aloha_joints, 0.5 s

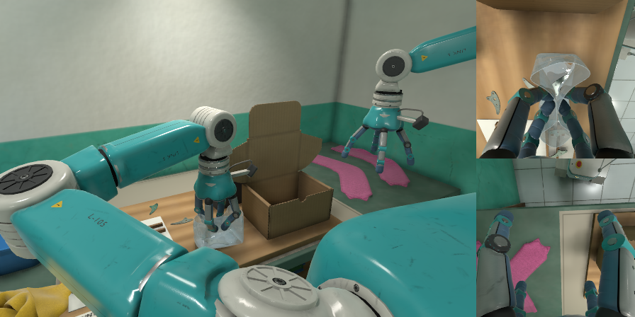R joints 142 52 -125 96 -42 71 172, 465 -172 160, 0 0 -100, 58 81 0, 126, tips 0 -73 123, 73 0 123, 0 72 123, -73 0 123. L joints 82 64 -57 112 -83 99 -56, 441 235 62, 0 0 -100, -53 -85 0, 13, tips 0 17 122, 10 0 121, 0 -10 122, -10 0 122. Torso joints 297. Base. Camera -69 335 415, 89 -26 -37, -28 -96 0
[1.424, 1.113, -0.999, 1.950, -1.455, 1.723, -0.978, 0.10, 0.000, 0.017, 0.122, 0.010, 0.000, 0.121, 0.000, -0.010, 0.122, -0.010, 0.000, 0.122, 2.484, 0.904, -2.174, 1.679, -0.730, 1.235, 3.009, 1.00, 0.000, -0.073, 0.123, 0.073, 0.000, 0.123, 0.000, 0.072, 0.123, -0.073, 0.000, 0.123, 0.297, 0.000, 0.000, 0.000]

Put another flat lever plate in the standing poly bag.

[1.429, 1.123, -0.989, 1.988, -1.438, 1.728, -0.946, 0.00, 0.000, 0.011, 0.120, -0.001, 0.000, 0.116, 0.000, 0.003, 0.115, 0.003, 0.000, 0.115, 2.485, 0.904, -2.174, 1.678, -0.729, 1.236, 3.008, 1.00, 0.000, -0.072, 0.123, 0.072, 0.000, 0.123, 0.000, 0.072, 0.123, -0.072, 0.000, 0.123, 0.297, 0.000, 0.000, 0.000]
